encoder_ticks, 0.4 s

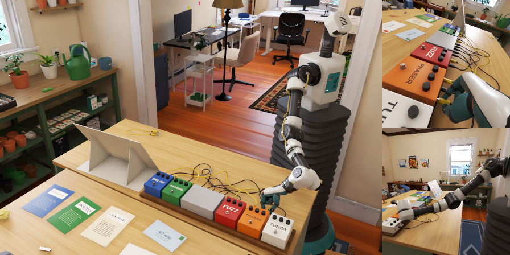R joints 33 31 48 -13 -95 137, 405 -637 49, 20 -29 -94, -87 -49 -3, 0, tips 9 37 123, 16 58 125, 6 45 63, -11 43 56, -22 41 51. Torso joints 430. Base. Camera 1228 -1401 1051, -79 38 -48, 43 90 0
2421,2402,2590,1904,966,3607,0,9,37,123,16,58,125,6,45,63,-11,43,56,-22,41,51,430,0,0,2048

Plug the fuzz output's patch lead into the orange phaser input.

2441,2402,2551,1895,995,3603,0,18,68,108,23,25,107,6,45,63,-11,43,56,-21,41,51,430,0,0,2048
